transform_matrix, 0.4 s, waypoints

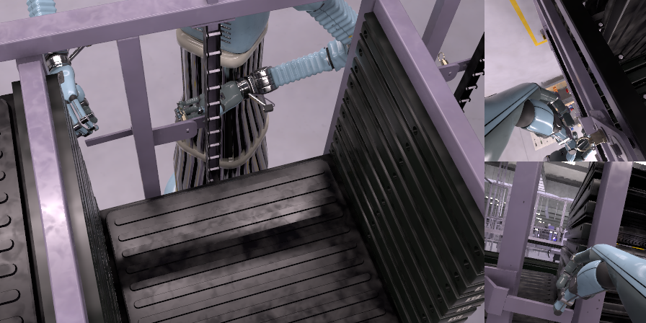R 455 -123 1211, 0 60 -80, 78 50 37, 24, tips 16 69 127, 25 109 127, 6 109 127, -11 110 122, -27 113 106. L 261 52 1149, 65 -21 73, -55 54 64, 24, tips 16 -69 127, 25 -109 128, 6 -110 128, -12 -111 123, -28 -113 106. Camera 1161 646 2614, -48 -23 -85, -48 88 3
right matrix: -0.625 0.780 0.000 0.455 0.625 0.501 0.599 -0.123 0.468 0.374 -0.801 1.211; gripper: 0.024; thumb: 0.016 0.069 0.127; index: 0.025 0.109 0.127; middle: 0.006 0.109 0.127; ring: -0.011 0.110 0.122; little: -0.027 0.113 0.106
left matrix: 0.525 -0.546 0.653 0.261 0.817 0.538 -0.208 0.052 -0.238 0.642 0.728 1.149; gripper: 0.024; thumb: 0.016 -0.069 0.127; index: 0.025 -0.109 0.128; middle: 0.006 -0.110 0.128; ring: -0.012 -0.111 0.123; little: -0.028 -0.113 0.106

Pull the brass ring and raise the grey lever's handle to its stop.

right matrix: -0.625 0.781 0.000 0.454 0.625 0.500 0.599 -0.098 0.468 0.374 -0.801 1.178; gripper: 0.016; thumb: 0.016 0.072 0.127; index: 0.025 0.106 0.127; middle: 0.006 0.105 0.127; ring: -0.011 0.106 0.122; little: -0.027 0.109 0.106
left matrix: 0.526 -0.545 0.653 0.283 0.817 0.538 -0.208 0.044 -0.238 0.643 0.728 1.175; gripper: 0.016; thumb: 0.016 -0.072 0.127; index: 0.025 -0.105 0.128; middle: 0.006 -0.106 0.128; ring: -0.012 -0.107 0.123; little: -0.028 -0.109 0.106
